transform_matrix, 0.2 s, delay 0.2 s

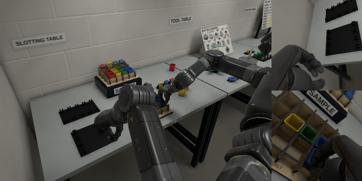R 478 -2 67, -1 0 -100, 97 -23 -1, 1, tips 15 39 125, 24 56 125, 6 55 125, -10 43 56, -22 41 51. L 411 427 202, 0 0 -100, -98 -21 0, 10, tips 15 -34 125, 24 -59 125, 6 -59 126, -10 -40 66, -21 -39 60. Base. Camera 79 675 634, 57 -63 -53, -75 -66 -1
right matrix: 0.233 0.973 -0.006 0.478 0.973 -0.233 0.001 -0.002 0.000 -0.006 -1.000 0.067; gripper: 0.001; thumb: 0.015 0.039 0.125; index: 0.024 0.056 0.125; middle: 0.006 0.055 0.125; ring: -0.010 0.043 0.056; little: -0.022 0.041 0.051
left matrix: 0.210 -0.978 -0.001 0.411 -0.978 -0.210 -0.002 0.427 0.002 0.001 -1.000 0.202; gripper: 0.010; thumb: 0.015 -0.034 0.125; index: 0.024 -0.059 0.125; middle: 0.006 -0.059 0.126; ring: -0.010 -0.040 0.066; little: -0.021 -0.039 0.060
base: 0.000 0.000 0.000

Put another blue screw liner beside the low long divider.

right matrix: 0.233 0.973 -0.006 0.478 0.973 -0.233 0.001 -0.002 0.000 -0.007 -1.000 0.066; gripper: 0.009; thumb: 0.015 0.035 0.125; index: 0.024 0.059 0.125; middle: 0.006 0.059 0.125; ring: -0.010 0.043 0.055; little: -0.021 0.041 0.051
left matrix: 0.210 -0.978 0.000 0.411 -0.978 -0.210 -0.001 0.427 0.001 0.000 -1.000 0.202; gripper: 0.009; thumb: 0.015 -0.035 0.124; middle: 0.006 -0.059 0.125; ring: -0.010 -0.040 0.065; little: -0.022 -0.039 0.059
